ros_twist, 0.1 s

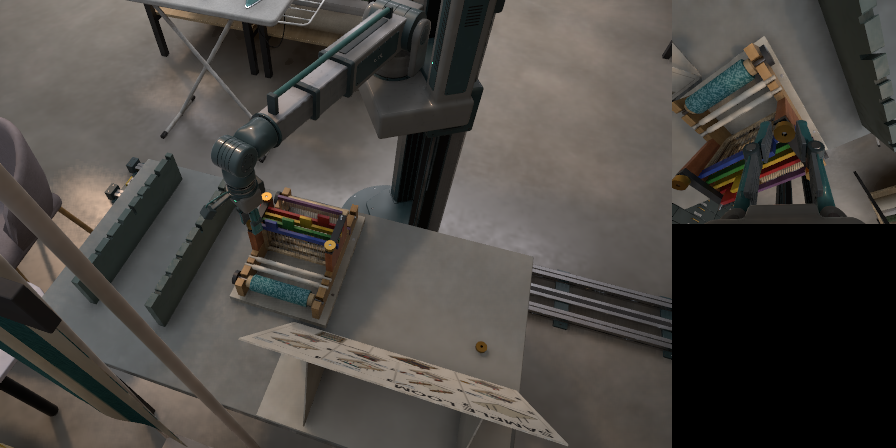R 543 473 178, 0 0 -100, 51 -86 0, 31. Base. Camera 491 1188 1109, -13 -58 -81, -97 22 -1

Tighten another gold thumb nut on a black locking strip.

twist: {linear: {x: 0.000, y: 0.000, z: 0.000}, angular: {x: 0.00, y: 0.00, z: -2.17}}
gripper: {position: 0.000}
cmd_vel: {linear: {x: 0.000, y: 0.000}, angular: {z: 0.00}}
